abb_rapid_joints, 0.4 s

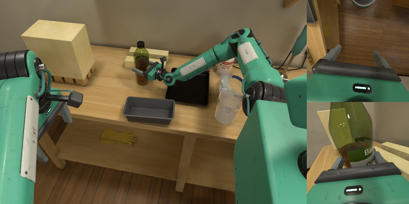R joints 14 84 -52 92 -55 -47 -34, 582 -704 134, 92 -38 -1, -38 -92 0, 80. L joints 112 10 -89 74 -71 100 -117, 612 -25 434, 0 0 -100, 5 100 0, 106. Torso joints 764. Camera 313 222 893, 14 -66 -74, -98 -20 -1
T_ROB_R: MoveAbsJ [13.5,83.8,-52.1,92.0,-54.6,-47.5,-33.8], vmax, fine, tool0;
T_ROB_R: g_MoveTo 80.5;
T_ROB_L: MoveAbsJ [111.8,10.4,-88.9,73.8,-70.7,100.2,-117.5], vmax, fine, tool0;
T_ROB_L: g_MoveTo 106.0;
Set_torso [763.5];

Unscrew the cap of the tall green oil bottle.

T_ROB_R: MoveAbsJ [13.6,88.9,-51.5,95.3,-57.3,-44.3,-29.5], vmax, fine, tool0;
T_ROB_R: g_MoveTo 70.5;
T_ROB_L: MoveAbsJ [111.5,8.8,-88.2,74.2,-70.8,100.3,-120.7], vmax, fine, tool0;
T_ROB_L: g_MoveTo 102.0;
